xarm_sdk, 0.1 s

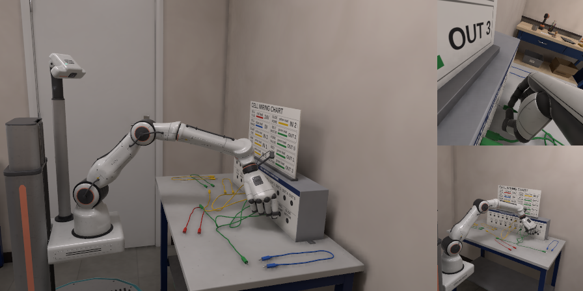R 732 -374 48, 31 2 -95, -17 -98 -8, 0, tips 25 52 155, 26 77 157, 9 65 88, -14 62 79, -32 60 71. Base. Camera 78 -1394 573, 37 91 -20, 93 -37 4
arm.set_servo_cartesian([732.3, -373.5, 48.1, -175.2, -17.8, -11.3])
arm.set_gripper_position(0)
arm.move_thumb(24.5, 51.9, 154.8)
arm.move_index(26.2, 77.0, 156.7)
arm.move_middle(9.3, 64.7, 88.0)
arm.move_ring(-14.2, 61.7, 78.6)
arm.move_little(-32.0, 60.1, 71.3)
base.move(0.0, 0.0, 0.0)

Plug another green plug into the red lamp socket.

arm.set_servo_cartesian([736.0, -374.2, 49.0, -175.3, -17.9, -11.3])
arm.move_thumb(25.4, 61.2, 150.8)
arm.move_index(28.2, 67.0, 150.6)
arm.move_middle(9.3, 64.7, 87.9)
arm.move_ring(-14.4, 61.9, 78.4)
arm.move_little(-31.6, 60.3, 71.1)
base.move(-0.1, 0.1, 0.0)
